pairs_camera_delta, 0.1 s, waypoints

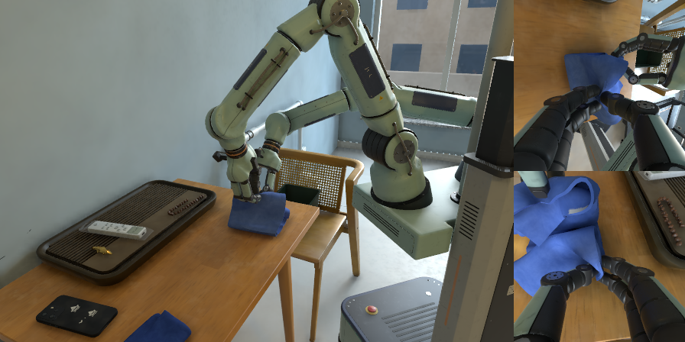R -19 94 1258, -36 92 -19, -81 -21 54, 0, tips 0 -11 177, 15 8 179, -15 7 179. L -11 66 1112, 23 67 71, 34 -74 58, 0, tips 0 13 177, 15 -8 179, -15 -7 178. Camera 1384, -4 -91 -41

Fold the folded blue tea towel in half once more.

R: position x=+1 y=+1 z=+0 thumb thumb_x=+0 thumb_y=+21 thumb_z=-11 index index_x=+0 index_y=-17 index_z=-8 middle middle_x=+0 middle_y=-17 middle_z=-8 | L: position x=-3 y=+2 z=-11 thumb thumb_x=+0 thumb_y=-12 thumb_z=-5 index index_x=+0 index_y=+9 index_z=-4 middle middle_x=+0 middle_y=+7 middle_z=-3
